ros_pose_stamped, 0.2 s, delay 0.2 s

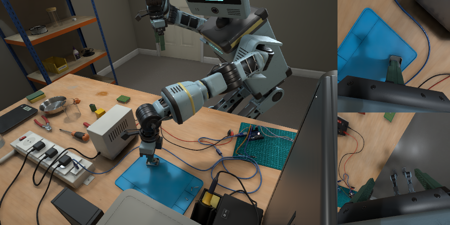R 498 25 301, 0 0 -100, 0 -100 0, 110. L 677 498 39, 11 -5 -99, -40 -92 0, 0. Camera 677 1013 649, -14 -77 -62, -96 25 -10
right_pose: {position: {x: 0.4978, y: 0.0250, z: 0.3012}, orientation: {x: -1.000, y: 0.000, z: 0.000, w: 0.000}}
right_gripper: {position: 0.1100}
left_pose: {position: {x: 0.6770, y: 0.4976, z: 0.0388}, orientation: {x: 0.977, y: -0.203, z: 0.061, w: 0.011}}
left_gripper: {position: 0.0000}

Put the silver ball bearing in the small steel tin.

left_pose: {position: {x: 0.6759, y: 0.4966, z: 0.0355}, orientation: {x: 0.977, y: -0.203, z: 0.061, w: 0.011}}
left_gripper: {position: 0.0009}
